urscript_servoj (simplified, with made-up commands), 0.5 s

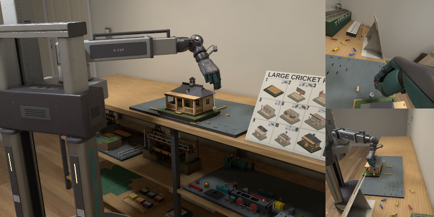R joints 54 90 93 -37 -77 97, 346 -580 169, 17 -18 -97, -77 -63 -2, 0, tips 15 42 122, 24 55 121, 7 54 123, -8 29 68, -17 31 60. Torso joints 715. Base. Camera -1293 -1067 550, 87 41 -27, 41 -91 -5
servoj([0.9339, 1.5640, 0.093, -0.6393, -1.3373, 1.6883])
rq_move(255)
set_thumb([0.015, 0.042, 0.122])
set_index([0.024, 0.055, 0.121])
set_middle([0.007, 0.054, 0.123])
set_ring([-0.008, 0.029, 0.068])
set_little([-0.017, 0.031, 0.060])
set_torso([0.715])
set_base([0.000, 0.000, 0.0000])

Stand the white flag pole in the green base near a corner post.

servoj([0.9355, 1.5704, 0.100, -0.6638, -1.5774, 1.9823])
set_thumb([0.015, 0.048, 0.120])
set_index([0.023, 0.052, 0.120])
set_middle([0.006, 0.051, 0.121])
set_ring([-0.008, 0.029, 0.066])
set_little([-0.016, 0.031, 0.061])
